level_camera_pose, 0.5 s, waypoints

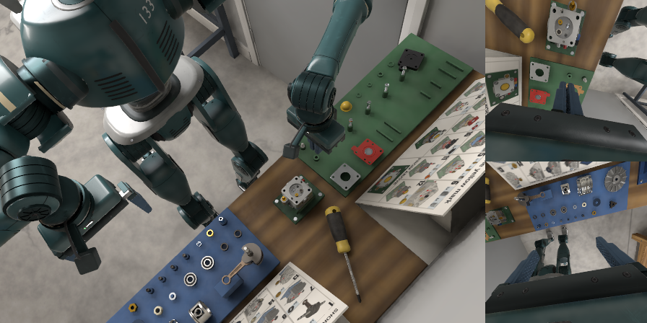R -333 590 162, 0 100 0, -74 0 -67, 110. L 2 784 379, 0 100 1, -68 0 74, 3. Base. Camera 888, -18 89 41, 98 20 0
R417647291500600500426500433110 L500696345500600501432500574003 B500500500

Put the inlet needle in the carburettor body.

R417648291 L488699327500600500432500574000
